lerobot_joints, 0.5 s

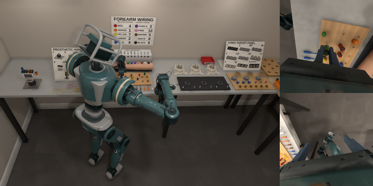R joints 108 91 -102 136 -86 95 -90, 290 -343 1022, 0 0 -100, -71 -70 0, 110. L joints 72 37 -91 102 -106 82 15, 433 133 871, 0 -1 -100, 79 62 0, 17. Torso joints 431. Base. Camera -681 -781 2120, 60 38 -71, 58 -81 6
{"right_j1.pos": 107.8, "right_j2.pos": 91.2, "right_j3.pos": -101.8, "right_j4.pos": 135.8, "right_j5.pos": -86.0, "right_j6.pos": 94.5, "right_j7.pos": -89.8, "right_grip.pos": 100, "left_j1.pos": 72.1, "left_j2.pos": 36.7, "left_j3.pos": -90.5, "left_j4.pos": 102.2, "left_j5.pos": -106.4, "left_j6.pos": 81.8, "left_j7.pos": 14.6, "left_grip.pos": 16, "t1.pos": 430.5, "forward.pos": 0.0, "left.pos": 0.0, "turn_left.pos": 0.0}

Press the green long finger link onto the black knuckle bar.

{"right_j1.pos": 107.9, "right_j2.pos": 91.2, "right_j3.pos": -101.8, "right_j4.pos": 135.8, "right_j5.pos": -86.0, "right_j6.pos": 94.6, "right_j7.pos": -89.8, "right_grip.pos": 100, "left_j1.pos": 77.2, "left_j2.pos": 45.9, "left_j3.pos": -86.4, "left_j4.pos": 113.8, "left_j5.pos": -100.3, "left_j6.pos": 88.1, "left_j7.pos": 15.7, "left_grip.pos": 0, "t1.pos": 430.5, "forward.pos": -0.1, "left.pos": 0.2, "turn_left.pos": 0.0}
